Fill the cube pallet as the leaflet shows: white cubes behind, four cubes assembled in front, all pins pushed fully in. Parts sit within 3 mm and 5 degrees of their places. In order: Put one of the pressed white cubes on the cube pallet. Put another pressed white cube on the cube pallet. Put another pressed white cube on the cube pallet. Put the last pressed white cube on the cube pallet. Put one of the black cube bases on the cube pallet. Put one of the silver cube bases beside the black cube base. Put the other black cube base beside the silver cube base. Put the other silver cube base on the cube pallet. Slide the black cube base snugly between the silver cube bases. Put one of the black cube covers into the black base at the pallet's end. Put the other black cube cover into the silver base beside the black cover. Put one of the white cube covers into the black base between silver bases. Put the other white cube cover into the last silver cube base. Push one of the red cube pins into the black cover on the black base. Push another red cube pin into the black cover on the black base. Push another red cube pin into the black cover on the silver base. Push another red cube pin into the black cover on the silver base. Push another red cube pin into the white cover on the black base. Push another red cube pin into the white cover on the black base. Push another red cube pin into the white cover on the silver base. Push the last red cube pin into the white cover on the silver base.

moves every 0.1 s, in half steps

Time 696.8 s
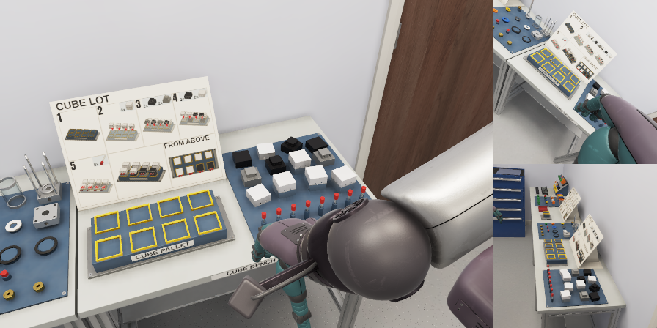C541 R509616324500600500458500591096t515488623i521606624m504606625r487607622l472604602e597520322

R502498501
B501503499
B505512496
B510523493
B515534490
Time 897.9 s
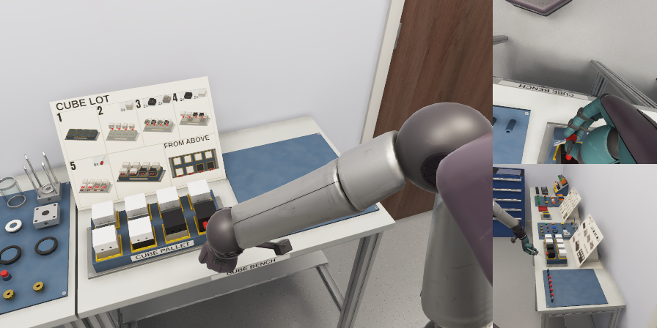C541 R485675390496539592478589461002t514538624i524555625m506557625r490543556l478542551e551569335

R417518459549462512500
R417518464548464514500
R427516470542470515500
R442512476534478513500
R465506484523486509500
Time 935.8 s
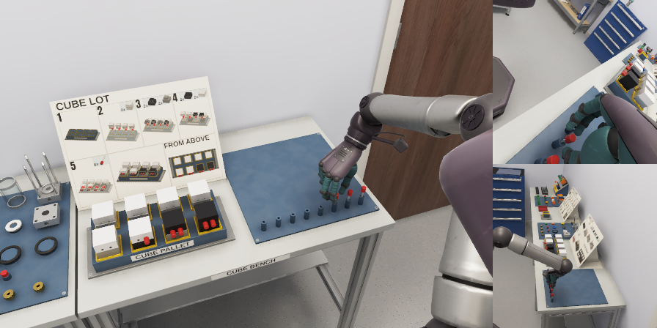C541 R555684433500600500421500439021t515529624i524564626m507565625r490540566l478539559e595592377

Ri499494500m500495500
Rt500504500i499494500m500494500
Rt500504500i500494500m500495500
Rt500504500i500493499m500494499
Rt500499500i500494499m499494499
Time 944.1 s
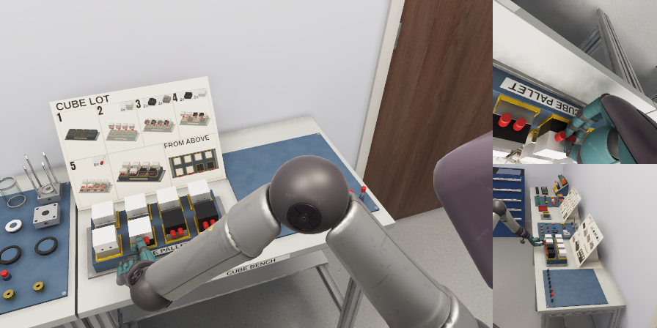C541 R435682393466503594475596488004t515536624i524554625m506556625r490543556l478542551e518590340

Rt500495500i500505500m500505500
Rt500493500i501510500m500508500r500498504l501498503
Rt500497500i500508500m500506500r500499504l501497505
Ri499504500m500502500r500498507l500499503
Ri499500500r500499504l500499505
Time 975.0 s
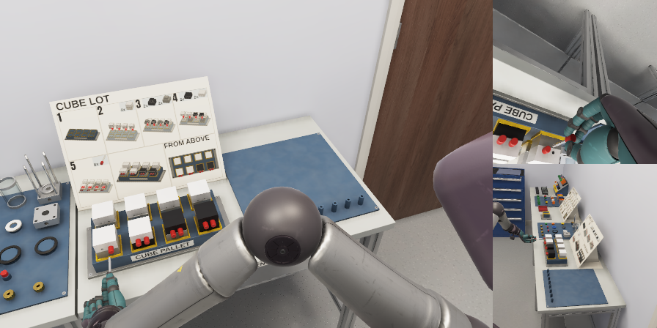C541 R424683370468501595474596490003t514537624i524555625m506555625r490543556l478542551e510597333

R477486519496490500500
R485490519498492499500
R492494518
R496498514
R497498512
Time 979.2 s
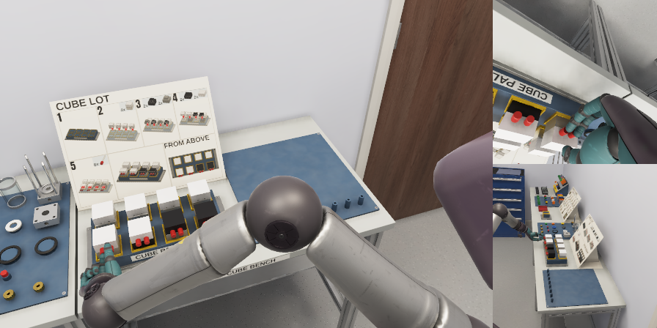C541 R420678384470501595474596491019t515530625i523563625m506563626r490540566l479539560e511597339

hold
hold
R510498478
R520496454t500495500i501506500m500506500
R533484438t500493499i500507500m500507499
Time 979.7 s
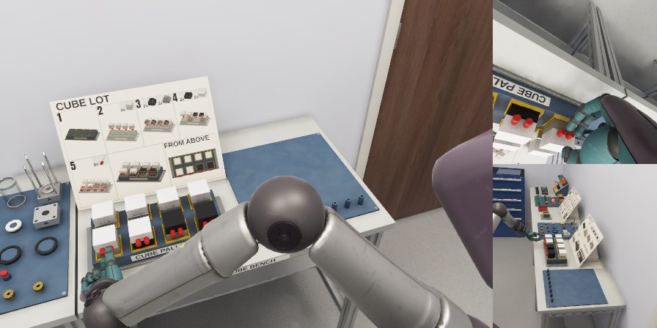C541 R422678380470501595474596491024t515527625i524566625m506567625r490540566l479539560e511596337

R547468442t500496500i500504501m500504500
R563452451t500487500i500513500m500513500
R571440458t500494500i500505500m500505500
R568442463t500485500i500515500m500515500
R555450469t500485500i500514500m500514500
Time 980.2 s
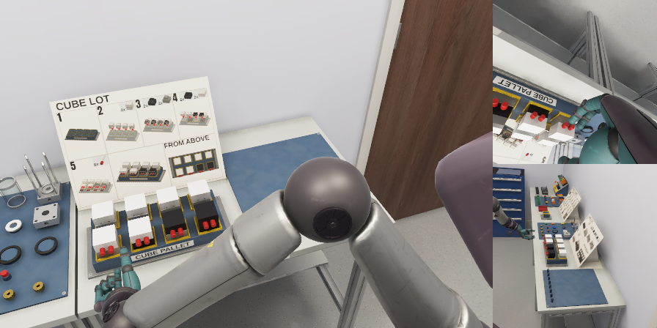C541 R435667370469500595474596491055t515512625i524582626m507582625r490540566l479539560e522584332

R533470482
R516486493
R505496499
hold
hold
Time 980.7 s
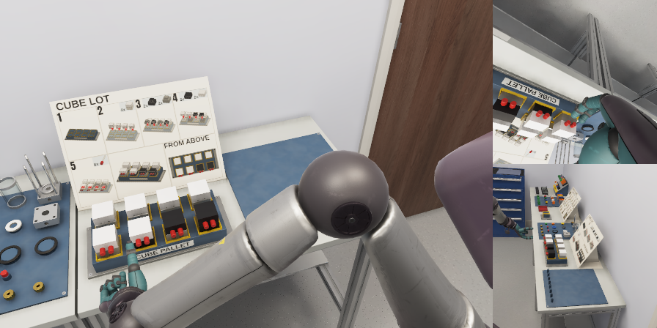C541 R438664368470501595474596491073t515503625i524590625m507590625r490540566l479539560e526581331

hold
hold
hold
hold
hold
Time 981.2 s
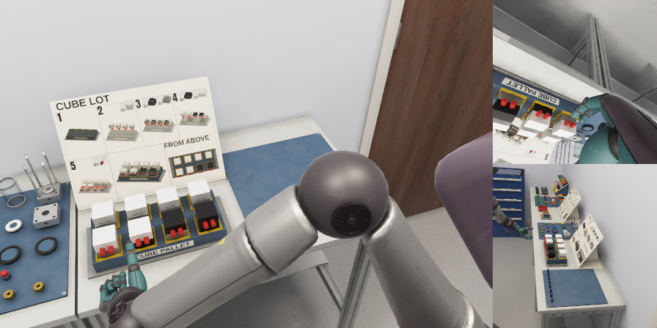C541 R438664368470501595474596491073t515503625i524590625m507590625r490540566l479539560e526581331

done
